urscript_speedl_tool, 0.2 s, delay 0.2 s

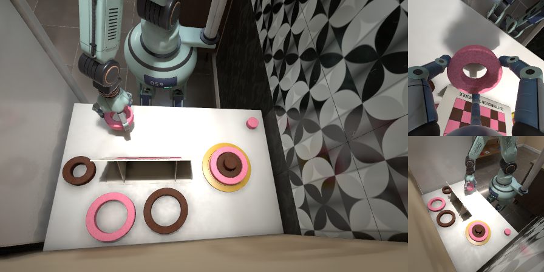R -192 711 371, 0 100 0, 100 0 5, 94, tips 0 -58 147, 47 26 147, -46 26 147. Base. Camera 792, 15 91 40, 99 -17 0

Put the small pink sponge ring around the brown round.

speedl(in_tool([-0.021, 0.174, -0.020, 0.00, 0.00, 0.00]), a=5)
rq_move(113)
set_thumb([0.000, 0.000, 0.000])
set_index([0.000, 0.000, 0.000])
set_middle([0.000, 0.000, 0.000])
set_base([0.000, 0.000, 0.00])
